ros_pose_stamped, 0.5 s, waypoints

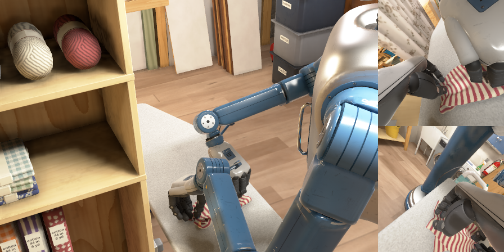R 440 -276 902, -3 1 -100, -86 50 3, 16, tips 21 33 177, 30 71 177, 6 69 178, -18 70 173, -39 73 155. L 546 -133 902, -4 1 -100, -90 43 4, 6, tips 21 -58 178, 29 -98 178, 6 -72 179, -18 -70 173, -39 -73 155. Camera 84 985 2028, 32 -78 -54, -93 -36 -5
right_pose: {position: {x: 0.4398, y: -0.2760, z: 0.9018}, orientation: {x: 0.499, y: -0.866, z: -0.014, w: 0.010}}
right_gripper: {position: 0.0156}
right_thumb: {thumb_x: 0.0210, thumb_y: 0.0329, thumb_z: 0.1765}
right_index: {index_x: 0.0298, index_y: 0.0706, index_z: 0.1774}
right_middle: {middle_x: 0.0060, middle_y: 0.0691, middle_z: 0.1777}
right_ring: {ring_x: -0.0175, ring_y: 0.0702, ring_z: 0.1729}
right_little: {little_x: -0.0393, little_y: 0.0727, little_z: 0.1554}
left_pose: {position: {x: 0.5457, y: -0.1333, z: 0.9022}, orientation: {x: 0.536, y: -0.844, z: -0.015, w: 0.016}}
left_gripper: {position: 0.0056}
left_thumb: {thumb_x: 0.0215, thumb_y: -0.0580, thumb_z: 0.1777}
left_index: {index_x: 0.0295, index_y: -0.0977, index_z: 0.1782}
left_middle: {middle_x: 0.0056, middle_y: -0.0721, middle_z: 0.1790}
left_ring: {ring_x: -0.0180, ring_y: -0.0699, ring_z: 0.1730}
left_little: {little_x: -0.0394, little_y: -0.0733, little_z: 0.1552}

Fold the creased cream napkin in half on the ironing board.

right_pose: {position: {x: 0.4385, y: -0.2755, z: 0.9010}, orientation: {x: 0.499, y: -0.866, z: -0.018, w: 0.013}}
right_gripper: {position: 0.0000}
right_thumb: {thumb_x: 0.0228, thumb_y: 0.0593, thumb_z: 0.1718}
right_index: {index_x: 0.0287, index_y: 0.0607, index_z: 0.1742}
right_middle: {middle_x: 0.0059, middle_y: 0.0650, middle_z: 0.1757}
right_ring: {ring_x: -0.0175, ring_y: 0.0704, ring_z: 0.1729}
left_pose: {position: {x: 0.5445, y: -0.1322, z: 0.8990}, orientation: {x: 0.536, y: -0.844, z: -0.018, w: 0.017}}
left_gripper: {position: 0.0000}
left_thumb: {thumb_x: 0.0227, thumb_y: -0.0780, thumb_z: 0.1702}
left_index: {index_x: 0.0295, index_y: -0.0863, index_z: 0.1761}
left_middle: {middle_x: 0.0060, middle_y: -0.0654, middle_z: 0.1758}
left_ring: {ring_x: -0.0180, ring_y: -0.0774, ring_z: 0.1730}
left_little: {little_x: -0.0394, little_y: -0.0803, little_z: 0.1552}
